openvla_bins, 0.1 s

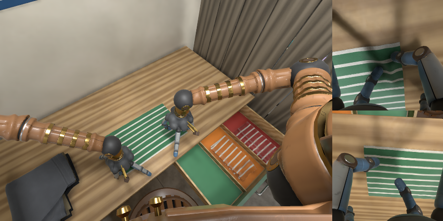R 57 98 883, -4 49 87, -100 -9 0, 54, tips 0 -37 179, 146 0 158, 0 37 179, -146 0 157. L -222 301 879, -1 57 82, -30 78 -54, 32, tips 0 23 176, 141 0 162, 0 -28 176, -141 0 162. Base. Head -15 57. Camera 1738, 0 -54 -84

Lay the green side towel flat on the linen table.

128 128 128 128 128 128 70 128 128 128 128 128 128 128 128 128 128 128 128 128 128 128 128 128 128 32 128 127 128 126 128 130 128 129 128 130 128 130 128 128 128 128 128
